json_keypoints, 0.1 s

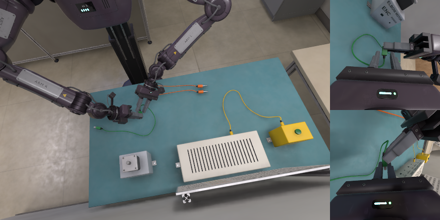R 482 57 109, 0 71 -71, 0 71 71, 12. L 450 69 114, 64 -54 -54, 0 -70 71, 30. Base. Camera 789 204 873, -38 -2 -92, 16 98 -9
{"right": {"points": [481.7, -27.2, 194.3, 481.6, 46.2, 98.1, 481.6, 68.7, 120.5]}, "left": {"points": [373.1, 134.5, 178.2, 450.4, 51.8, 131.3, 450.5, 86.7, 96.0]}, "base": [0.0, 0.0, 0.000]}

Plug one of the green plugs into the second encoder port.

{"right": {"points": [481.7, -27.2, 194.5, 481.5, 50.3, 102.4, 481.5, 64.6, 116.6]}, "left": {"points": [377.7, 130.1, 174.6, 455.0, 52.3, 122.5, 455.0, 77.4, 97.2]}}
